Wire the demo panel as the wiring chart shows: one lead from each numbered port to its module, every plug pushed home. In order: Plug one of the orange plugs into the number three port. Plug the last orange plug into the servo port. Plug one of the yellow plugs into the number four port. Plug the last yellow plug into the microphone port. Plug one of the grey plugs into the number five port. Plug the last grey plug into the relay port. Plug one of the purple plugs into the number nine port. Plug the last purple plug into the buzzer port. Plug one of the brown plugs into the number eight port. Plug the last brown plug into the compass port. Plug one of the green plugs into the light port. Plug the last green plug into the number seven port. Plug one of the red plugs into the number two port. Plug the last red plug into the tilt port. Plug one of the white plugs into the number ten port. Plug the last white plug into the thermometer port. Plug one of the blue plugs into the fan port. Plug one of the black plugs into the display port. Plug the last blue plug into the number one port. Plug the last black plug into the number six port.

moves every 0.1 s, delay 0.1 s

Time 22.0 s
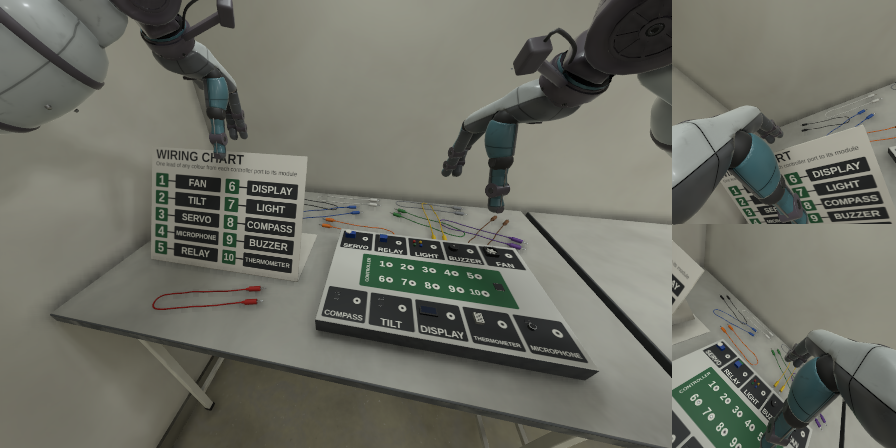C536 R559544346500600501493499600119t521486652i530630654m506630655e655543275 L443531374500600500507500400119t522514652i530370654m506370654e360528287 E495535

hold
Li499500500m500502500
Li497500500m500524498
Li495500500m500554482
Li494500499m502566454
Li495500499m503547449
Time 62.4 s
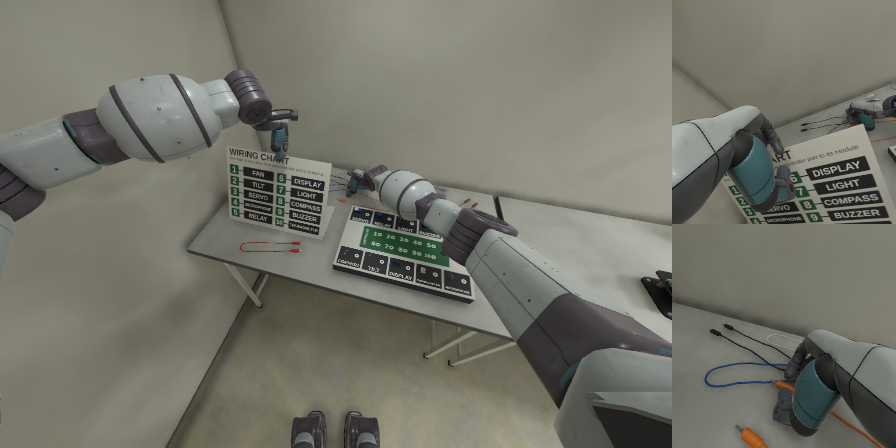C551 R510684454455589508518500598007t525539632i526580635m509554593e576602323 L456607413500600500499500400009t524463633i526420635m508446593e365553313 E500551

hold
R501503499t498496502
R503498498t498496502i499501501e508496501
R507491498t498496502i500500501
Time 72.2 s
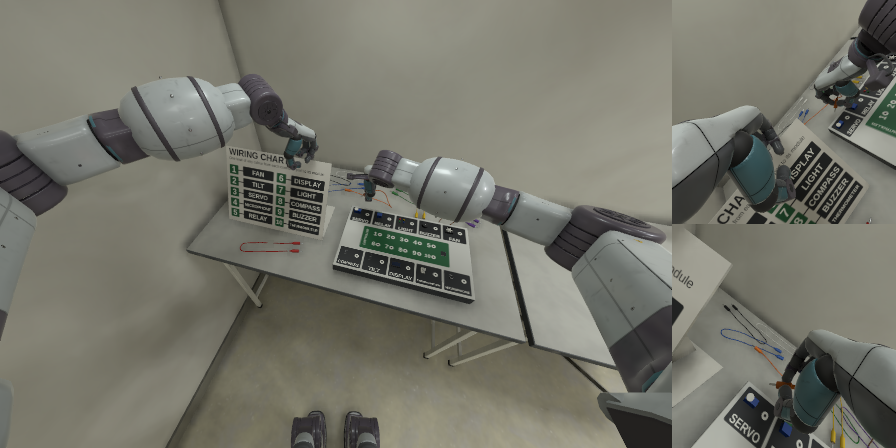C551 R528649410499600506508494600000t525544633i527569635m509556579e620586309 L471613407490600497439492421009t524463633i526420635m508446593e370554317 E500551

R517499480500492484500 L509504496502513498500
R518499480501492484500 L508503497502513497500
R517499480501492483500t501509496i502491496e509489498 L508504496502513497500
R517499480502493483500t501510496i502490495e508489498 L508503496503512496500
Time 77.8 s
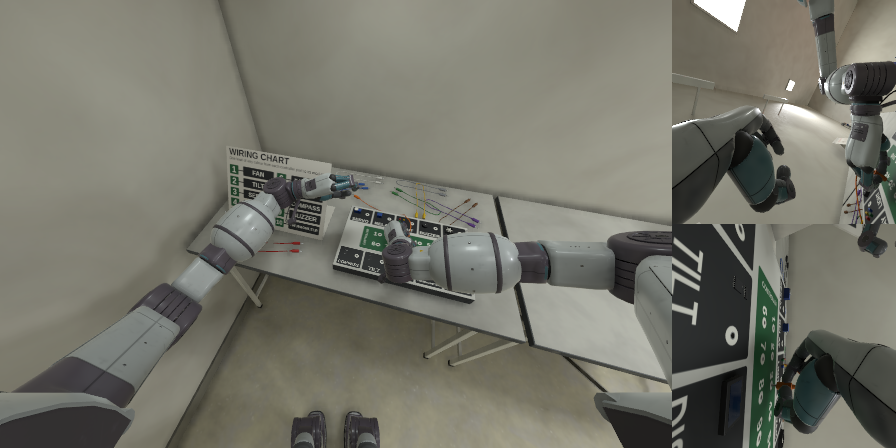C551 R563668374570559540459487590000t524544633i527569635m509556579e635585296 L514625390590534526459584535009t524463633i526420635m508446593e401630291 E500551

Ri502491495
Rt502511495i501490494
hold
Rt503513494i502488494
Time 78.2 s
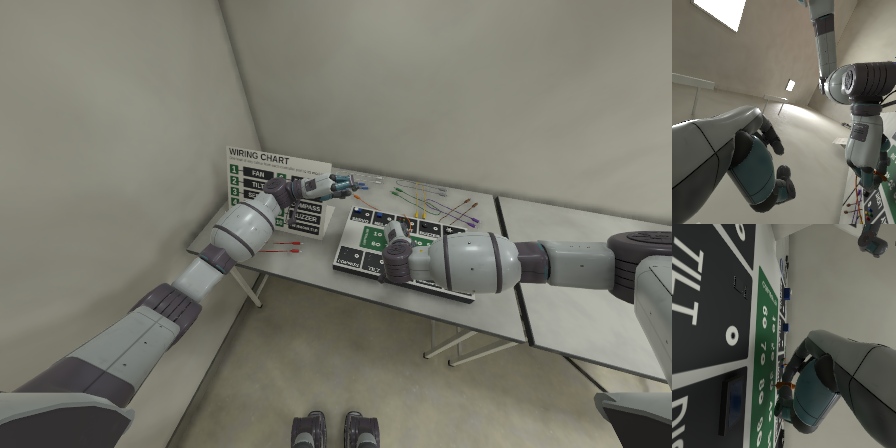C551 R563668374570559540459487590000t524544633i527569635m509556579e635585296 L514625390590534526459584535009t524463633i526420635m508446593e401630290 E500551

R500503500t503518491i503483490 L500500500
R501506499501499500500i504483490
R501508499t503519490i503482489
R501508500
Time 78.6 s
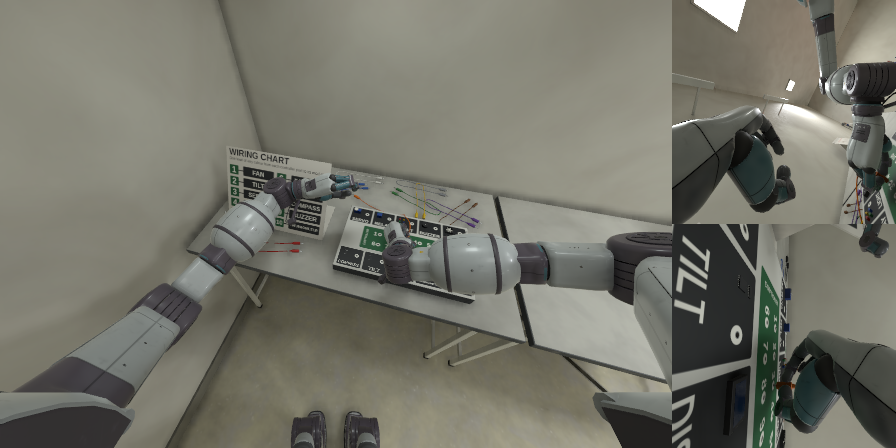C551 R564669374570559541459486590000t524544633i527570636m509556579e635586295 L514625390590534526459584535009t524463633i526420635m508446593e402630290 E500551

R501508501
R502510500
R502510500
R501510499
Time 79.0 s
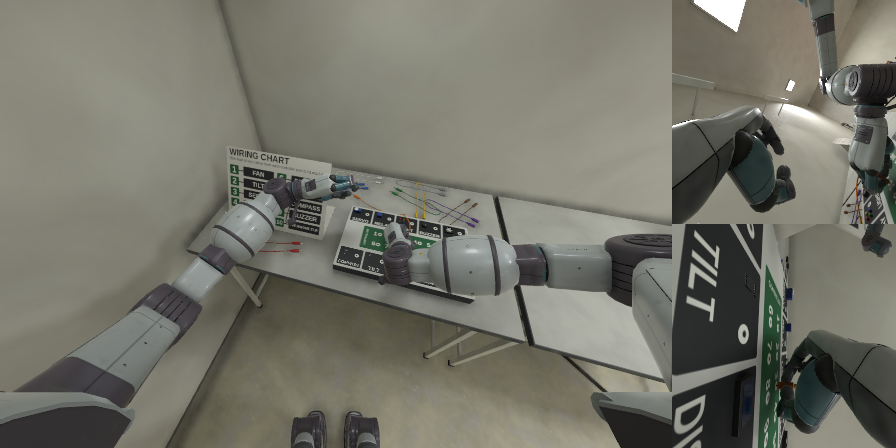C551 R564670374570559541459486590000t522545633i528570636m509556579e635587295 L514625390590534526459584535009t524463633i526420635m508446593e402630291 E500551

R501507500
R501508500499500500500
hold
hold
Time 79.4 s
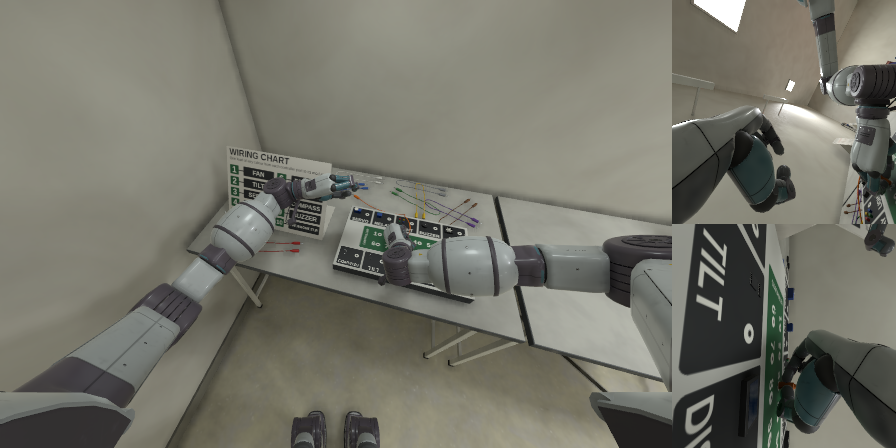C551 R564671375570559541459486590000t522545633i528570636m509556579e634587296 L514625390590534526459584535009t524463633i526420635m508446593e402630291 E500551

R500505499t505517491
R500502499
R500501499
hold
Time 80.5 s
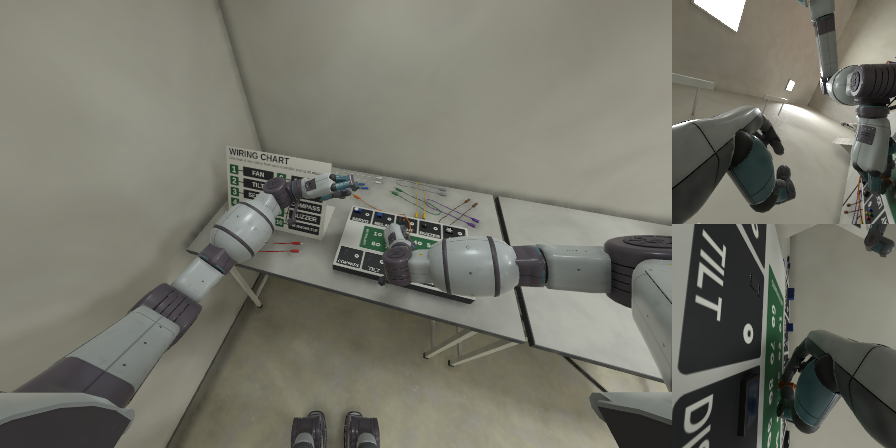C551 R563671374570559541459486590000t521545633i527570636m509556579e635587295 L514625390590534526459584535009t524463633i526420635m508446593e401630290 E500551

Ri501501500
Rt500499500
Rt501499500i500501500
Rt500496500i499503500
Rt501494500i499508499m500499504
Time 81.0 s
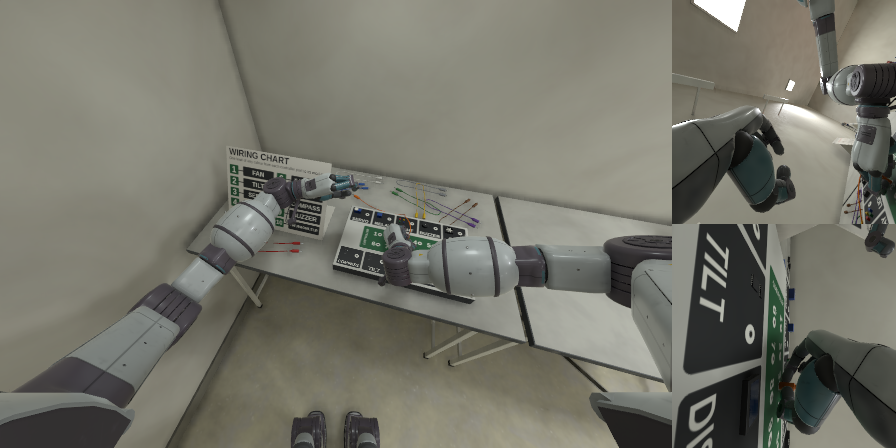C551 R563671374570559541459486590000t521544633i528571636m509556579e634587295 L514625390590534526459584535009t524463633i526420635m508446593e401630290 E500551

R500500500t501496500i498507499m500500507
Rt502499500i499503499m500500507
Rm500500508 L500500499500500501500
Ri500499500m500500506 L497496497498499506500
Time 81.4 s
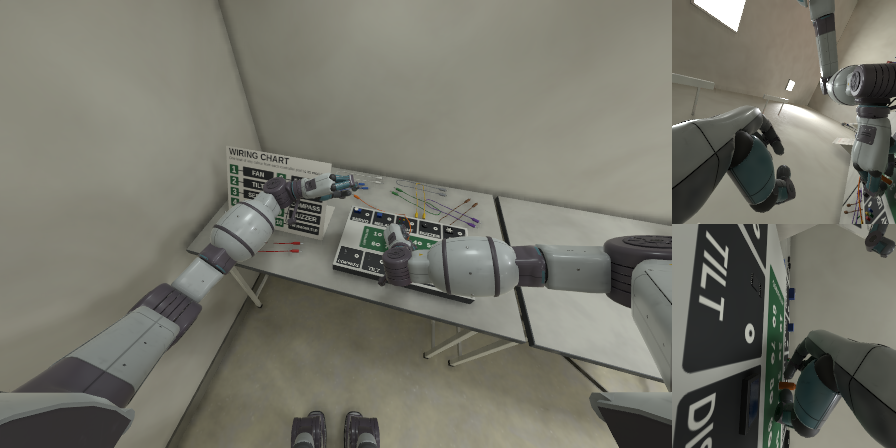C551 R563671374570559541459487590008t523539633i526578635m509555585e634587295 L514625390590534526459584535009t524463633i526420635m508446593e401630290 E500551

Ri500499500m500499505 L494491494496498511500
L491489493495497514500
Rm500500502 L492491492495496514500
L493491494495496514500e466471506
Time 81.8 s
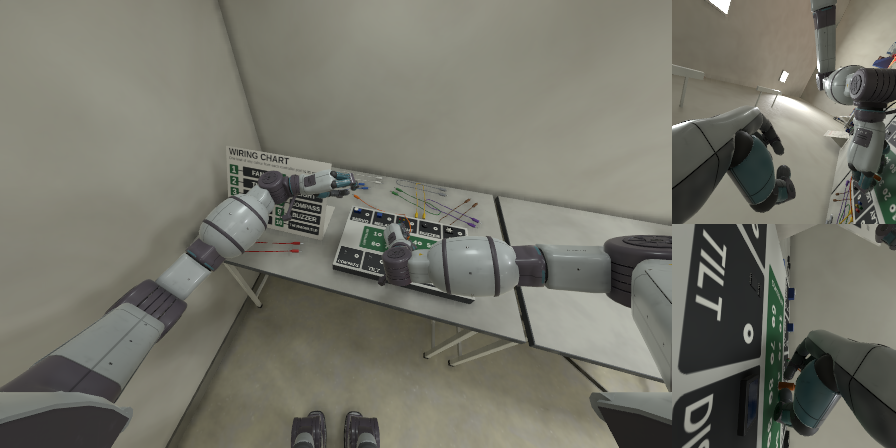C551 R563671374570559541459486590006t524539633i526577635m509554592e634587295 L512623388585546527447580530009t524463633i526420635m508446593e393625291 E500551

L494491495495496514500e468467509
L494491496495496513500e471465511
L495493495494495513500e474465511
L495493495494495513500
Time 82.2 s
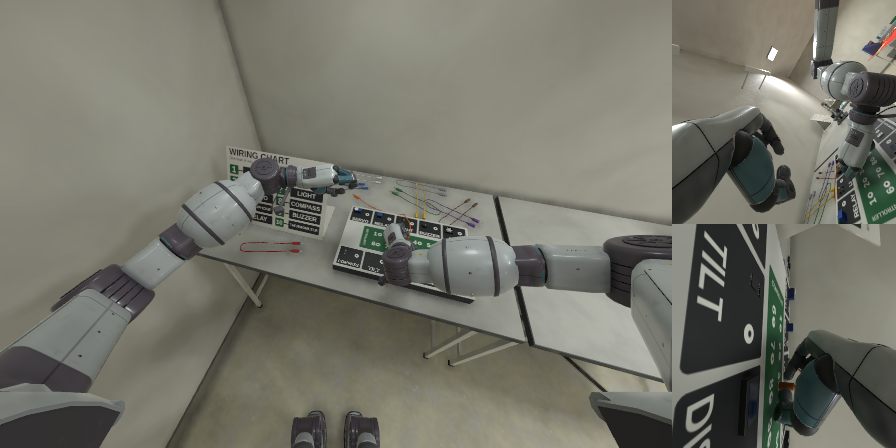C551 R563671374570559541459486590006t524539633i526577635m509554593e634587295 L509620386572563528431569521009t524463633i526420635m508446593e380612294 E500551

L495492495494495513500
L495493495494494512500
L495493496494494512500
L495493496494494511500
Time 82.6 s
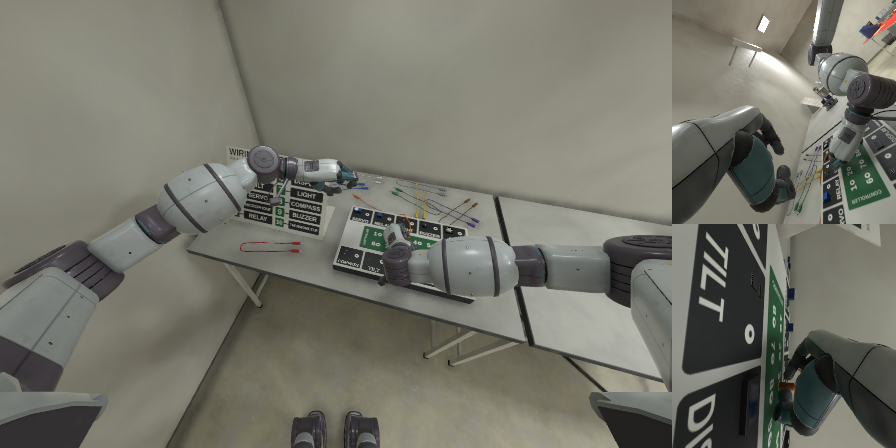C551 R563671374570559541459486590006t524539633i526577635m509554593e634587295 L506618383557578527418557509009t524463633i526420635m508446593e371597299 E500551

L495493496494493511500
L496494496494492511500e491463512
L496493496494492511500e493465512
L496493496493492510500e496470511
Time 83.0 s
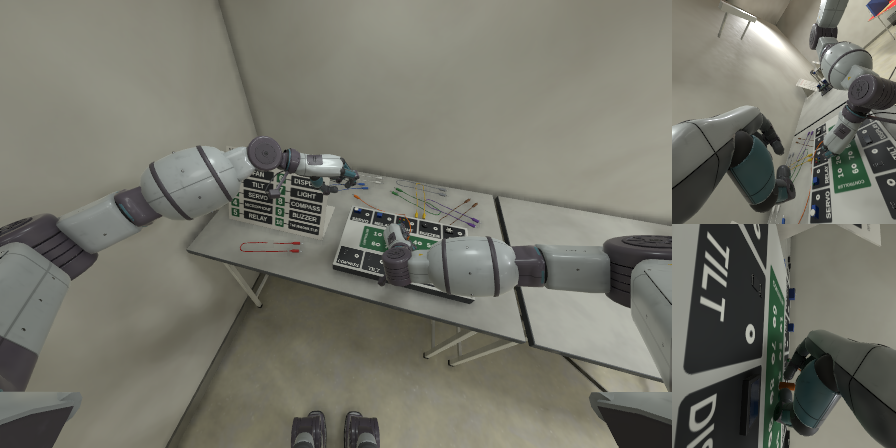C551 R563671374570559541459487590006t524539633i526577635m509554593e634587295 L504616382541588525410543496009t524463633i526420635m508446593e366583304 E500551

L496495496493492509500e499476509
L496494496494491509500
L496494496494491509500
L496495496494490509500
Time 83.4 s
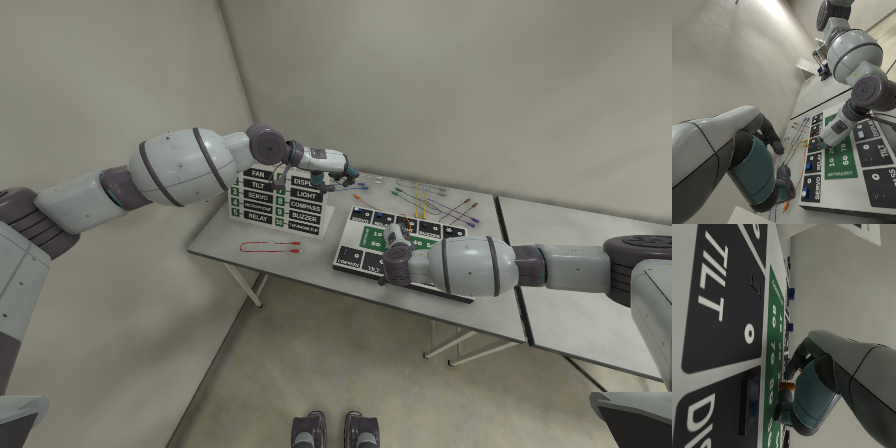C551 R563671374570559541459486590006t524539633i526577635m509554593e634587295 L501614380526594521406530482009t524463633i526420635m508446593e365572308 E500551

L496494497494490509500
L497493497495490508500
R499499500 L497494497495489507500
R494495497 L496495496495489507500
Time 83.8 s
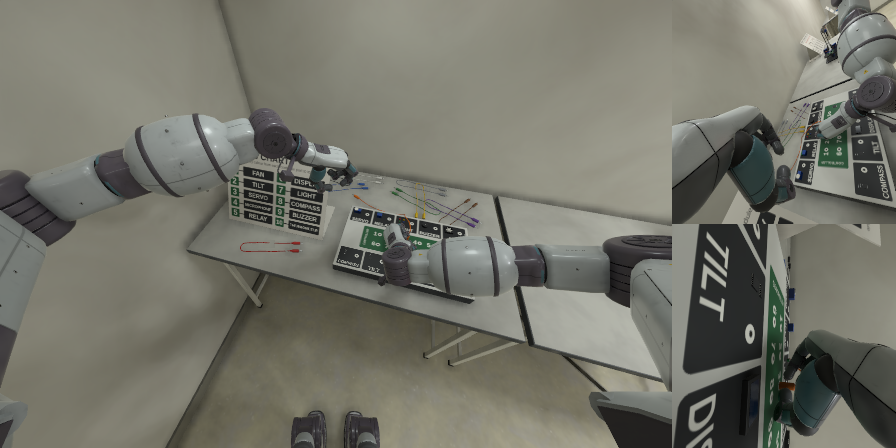C551 R563671374570559541459487590006t524539633i526577635m509554593e634587295 L499612378512598516407517467009t524463633i526420635m508446593e367566311 E500551

R488488494e497497506 L496495496494489507500
R486477492e498493507 L496495496495489506500
R487468493e501490505 L496495496495488506500
R492457496498502503500e506484502 L496494496496488506500
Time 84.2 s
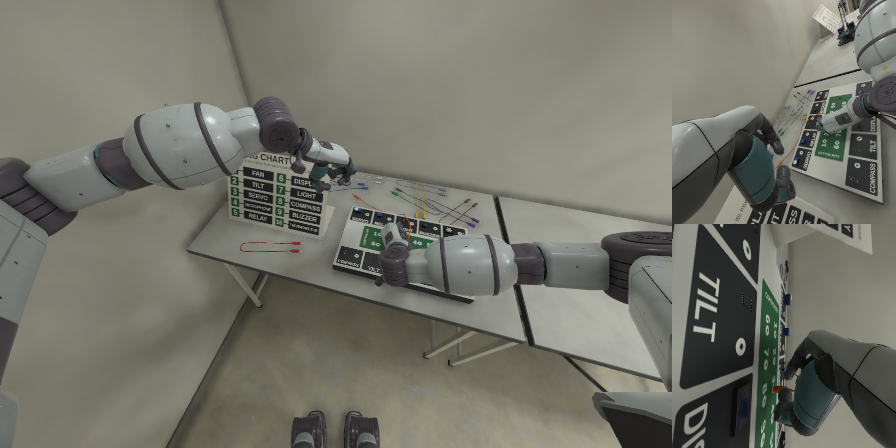C551 R560666371569559541458486590006t524539633i526577635m509554593e634586296 L497610377501600509413505451009t524463633i526420635m508446593e369563314 E500551

R495452499496505507500e509480501 L496494496496488506500
R495455508495507511500e507480503 L496494496496487505500
R494464516494509513500e501484507 L496495496496487504500
R491474524494510514500 L495495497497487504500
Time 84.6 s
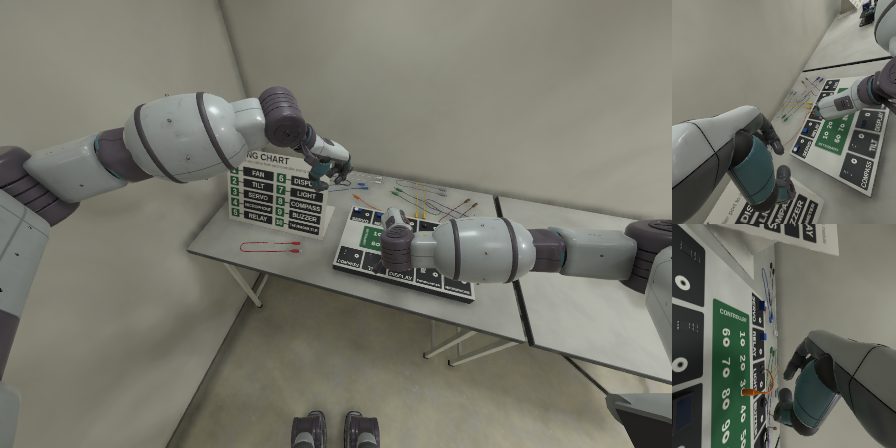C551 R557649371566566535464487592006t524539633i526577635m509555593e637579297 L495608375493600503423496437009t524463633i526420635m508446593e371560316 E500551

R489482528494510515500 L495495497497487504500
R489488528495509515500 L496494496497487503500
R490491527496509515500 L497495496498486503500
R490494525496509515500e492499509 L496494496498486503500e504492505
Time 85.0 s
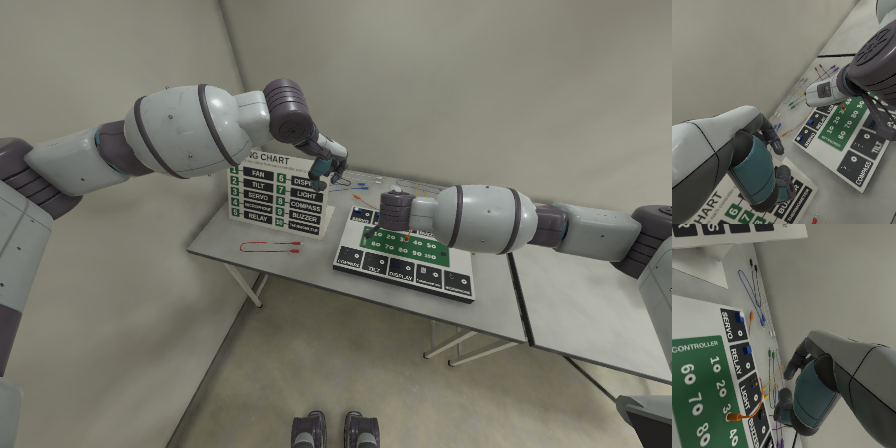C551 R553641381555581520480489597006t524539633i526577635m509555593e635576301 L492605373488599496436489424009t524463633i526420635m508446593e373558318 E500551

R491496525497509515500e492499508 L496494496499486502500e504491504
R491497525498509515500 L495494496499486502500
R491499524499510516500 L495495495499486502500
R491499524499510516500 L495495495499486501500
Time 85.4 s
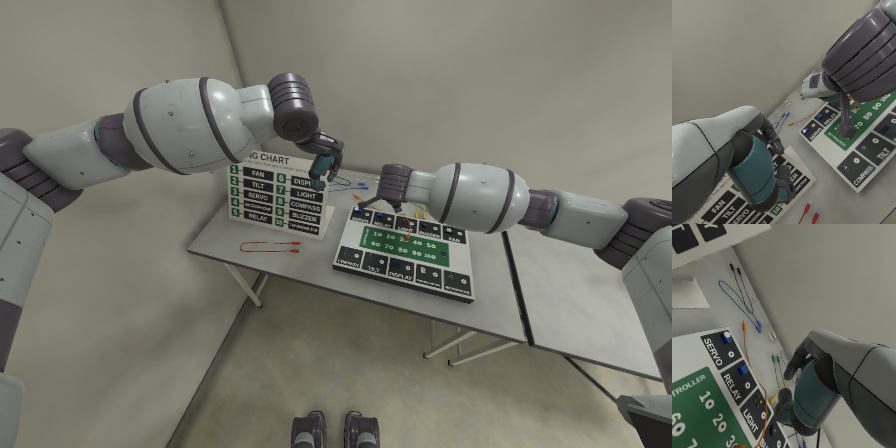C551 R548640391538592510495492600006t524539633i526577635m509555593e631576305 L491603371487599492454486412009t524463633i526420635m508446593e374555320 E500551

R492499524500510515500 L495494495500486501500
R491499523500509515500 L495494495501486501500
R492501522501510515500 L495493495501486500500
R492502522502510514500e494507503 L495493495501486500500
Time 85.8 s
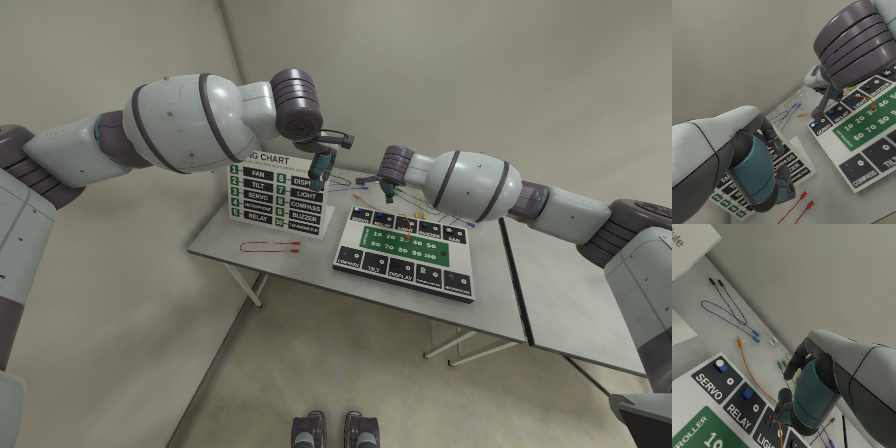C551 R543640400518598504510494599006t524539633i526577635m509555593e627580306 L488601369488599489473486405009t524463633i526420635m508446593e375554320 E500551

R491502522502510514500e493507503 L495493495502486500500
R491502522503510514500e493509502 L495494495503486500500
R492503522504510514500e493511500 L495493495503485499500
R492506521504510514500 L495493494503485499500
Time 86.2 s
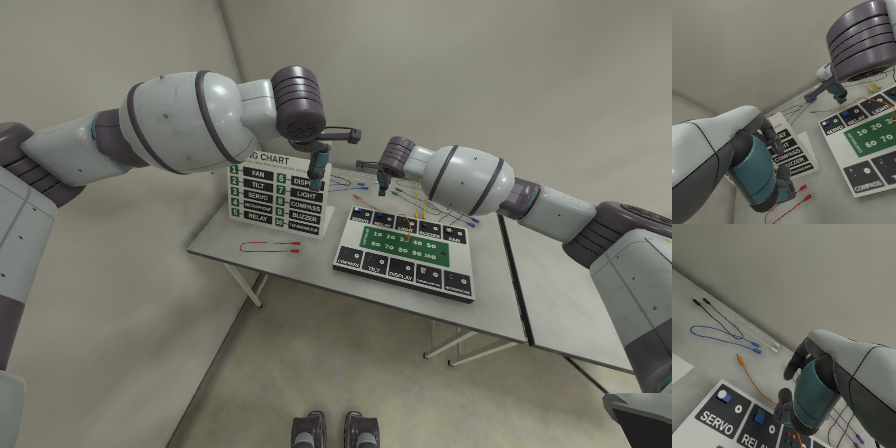C551 R539640410499600504526496597006t524539633i526577635m509555593e624583308 L486598367491599490492489401009t524463633i526420635m508446593e376553321 E500551

R491506522504510514500 L495492493503486499500
R491508522505511514500 L494492493504486499500e501496501
R491511522506511513500 L493493493504486499500e500494501
R491513521507511512500 L492491493505486498500e499487501
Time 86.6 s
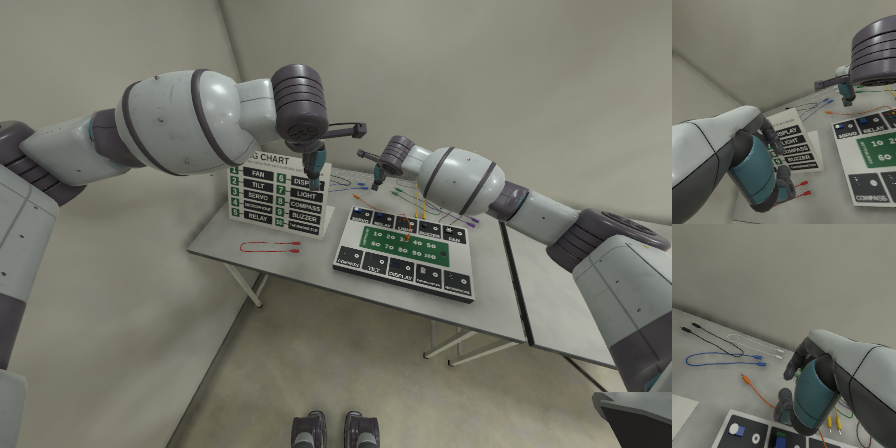C551 R534642419480597511540498592006t524539633i526577635m509555593e620588308 L484595364496600493513494401009t524463633i526420635m508446593e376553321 E500551

R492516520507511512500 L491490492505486498500e497480501
R492521517507511512500 L489485488504490499500e494472497
R494524515508511512500 L487482487502494500500e491469494
R495529510509511511500 L491487490501497500500e493478495
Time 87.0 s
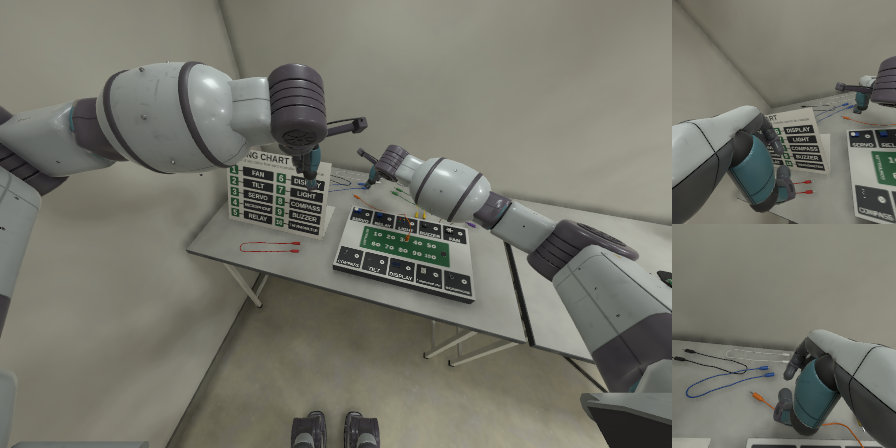C551 R530648428466591523554500584006t524539633i526577635m509555593e615596307 L480591361500600500531500405009t524463633i526420635m508446593e374545321 E500551

R496536505509511511500 L496497496
R498541503510511510500
R500542502510511510500e485533481
R500543499508508507500e486528484
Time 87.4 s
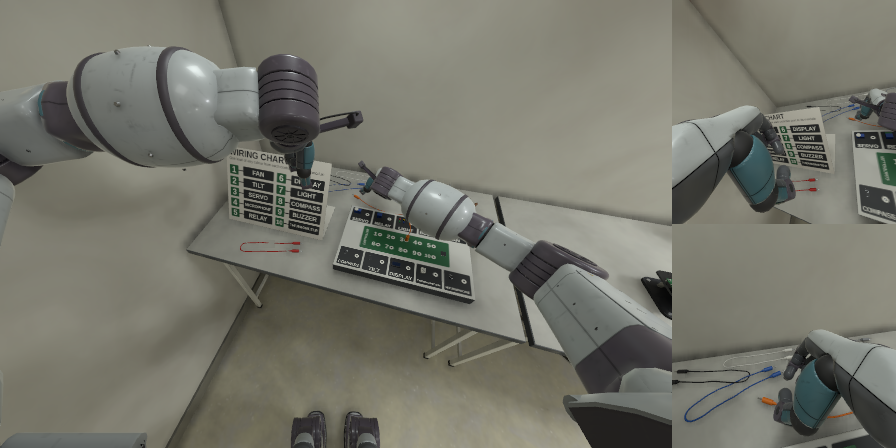C551 R528660432456581538566500575006t524539633i526577635m509555593e610608302 L478587359500600501533501406009t524463633i526420635m508446593e372540320 E500551

R500536499505505504500e487521488
R500525498503503502500e490514493
R500511500e495507496
L500500500
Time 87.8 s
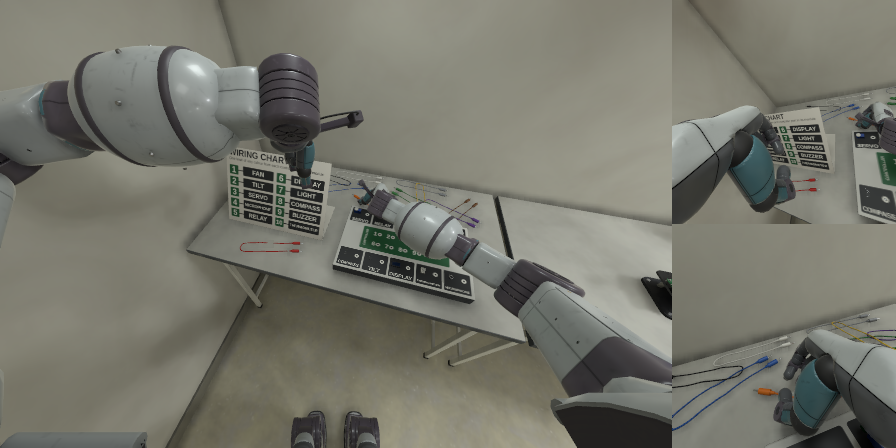C551 R528675433454575548572501569006t524539633i526577635m509555593e605617297 L478588359500600501533501406009t524463633i526420635m508446593e373540320 E500551

hold
hold
hold
hold
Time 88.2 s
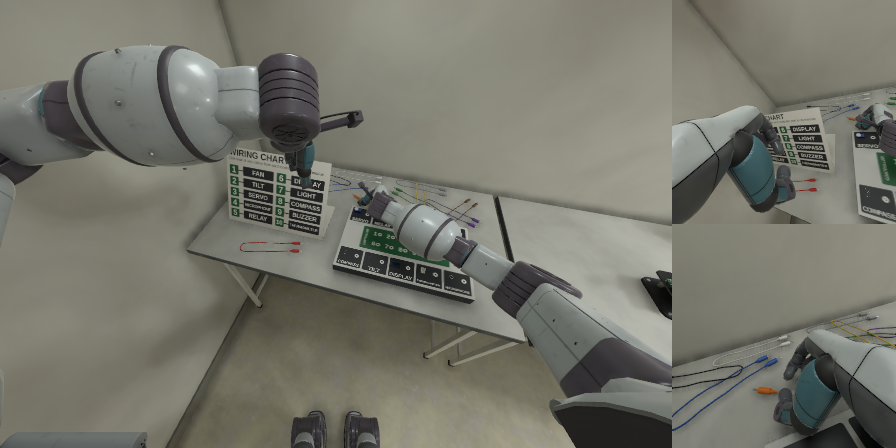C551 R528676433454574549572500569006t524539633i526577635m509555593e604618297 L478587359500600501533501406009t524463633i526420635m508446593e372540320 E500551

R492504510500503500500t501498500i500502500
R484507521500506500500
R479510524500506500500
R484513520500505499500
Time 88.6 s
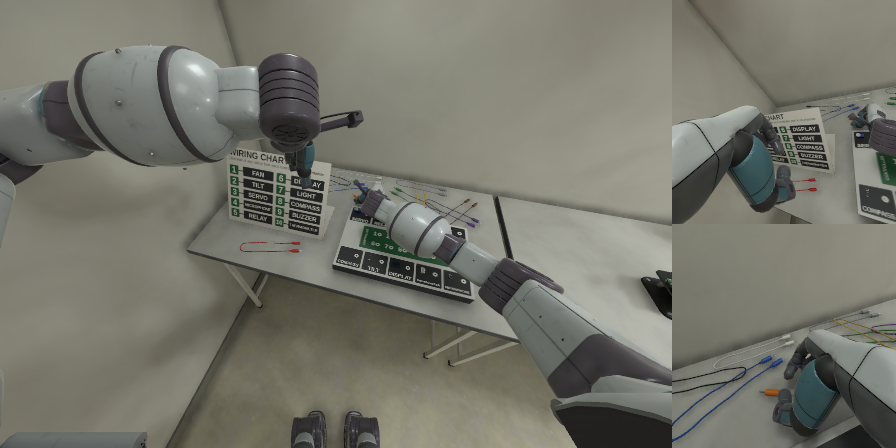C551 R524677438456574551576500565008t524538633i526579635m509555593e598619300 L478587359500600501533501406009t524463633i526420635m508446593e372540320 E500551

R490516511
R496515505e486502505
R500513501500501500500e493501502
R501509500
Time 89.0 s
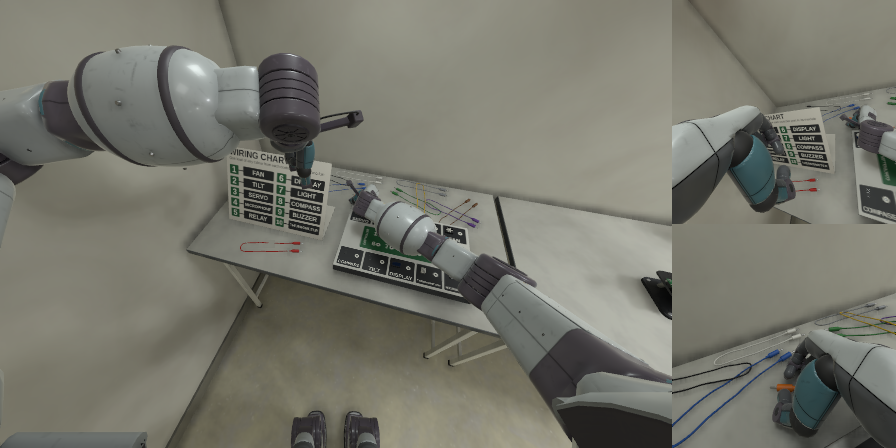C551 R520683442458574552578500563009t525537633i526579635m509555593e588621304 L478588359500600500533501406009t524463633i526420635m508446593e373540320 E500551

R500508500t499500501
R500508500
R500508500t497499501i499501501
hold
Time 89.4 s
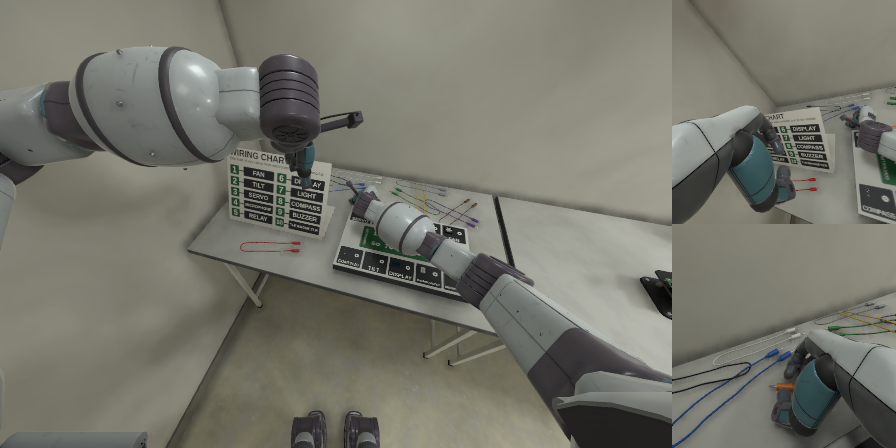C551 R520684443458574552578500563009t526538632i527579635m509555593e587621305 L478588359500600501533501406009t524463633i526420635m508446593e373540320 E500551

Rt497499502
Rt497499502
Rt496499502
hold
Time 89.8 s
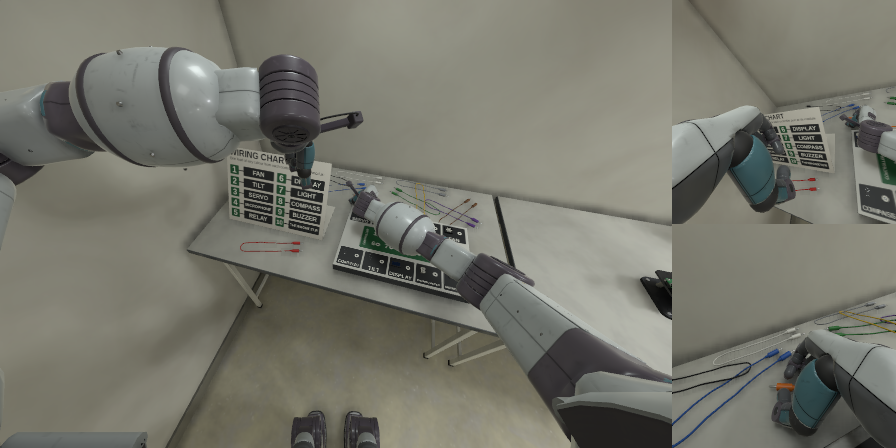C551 R520683443458574552578500563008t526538633i526579635m509555593e587621305 L478588359500600500533501406009t524463633i526420635m508446593e373540320 E500551

Ri499500501
Rt496498502
Rt498501501i500498501
Rt498504500i500495500
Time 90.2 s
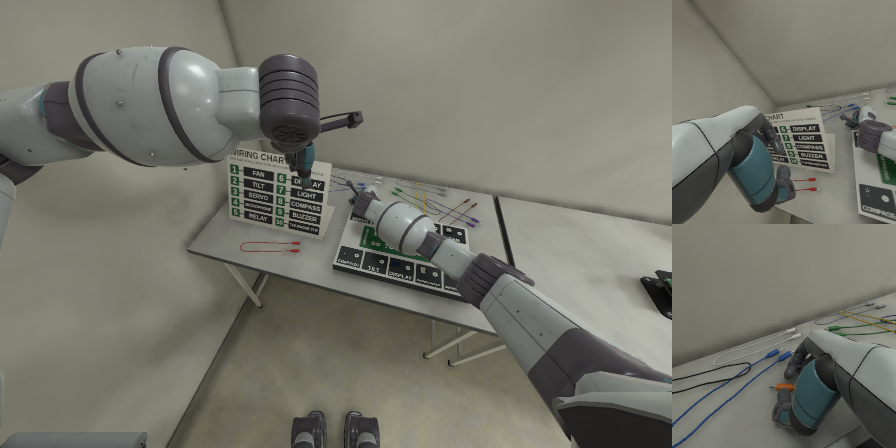C551 R520683443458574552578500563008t525538633i526579635m509555593e587621305 L478588359500600500533501406009t524463633i526420635m508446593e373540320 E500551

Rt499504500
Ri500495500
Ri500496501
Rt498502501i500496501
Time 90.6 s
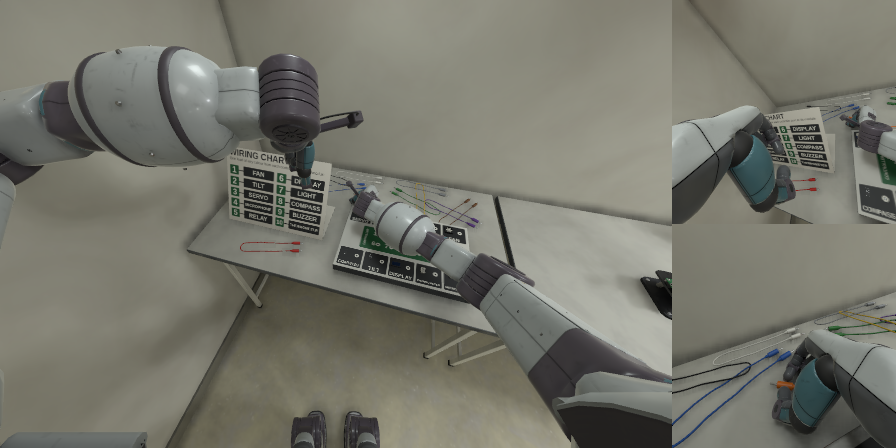C551 R520683443458574552578500563003t526541633i527574635m509555593e587621305 L478588359500600501533501406009t524463633i526420635m508446593e373540320 E500551

Rt498503501i500496501
Rt498499501i501496501
Rt498502499i500498499m500500499
Rt498507497i501494497m500500496
